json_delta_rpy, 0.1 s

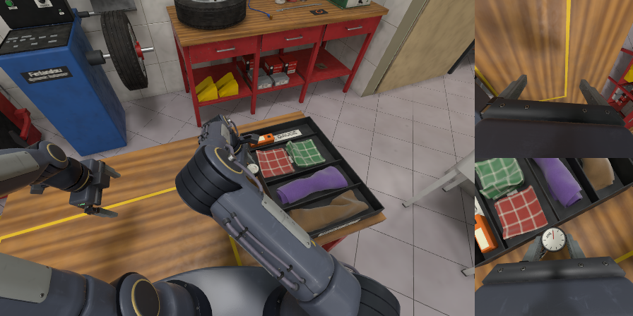R 509 -48 96, -4 -50 -87, -100 7 1, 49. L 354 357 190, 21 -16 -96, 97 17 18, 108. Base. Head 0 52. Camera 48 2 756, 61 0 -79, 0 -100 0

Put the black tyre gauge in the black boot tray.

{"right": {"position": {"x": 9.5, "y": -7.9, "z": 3.6}, "rotation": {"roll": 0.1, "pitch": 0.1, "yaw": 3.6}, "grip": 0.36}}
